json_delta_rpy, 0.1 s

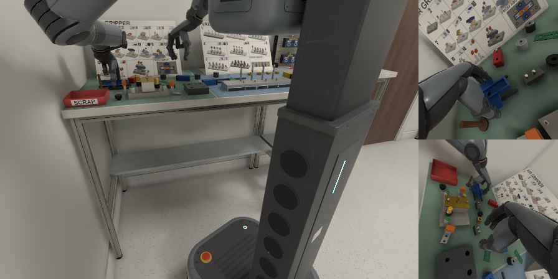R 509 -28 987, 0 0 -100, 88 47 0, 36, tips 17 20 124, 26 73 125, 6 73 125, -13 40 66. L 697 188 881, -1 0 -100, -92 39 1, 76, tips 16 -1 124, 28 -94 125, 6 -94 124, -13 -42 57. Base. Camera -278 454 1104, 68 -55 -48, -63 -78 1

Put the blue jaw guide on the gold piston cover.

{"left": {"position": {"x": -3.2, "y": -1.7, "z": 5.5}, "grip": 0.64}}
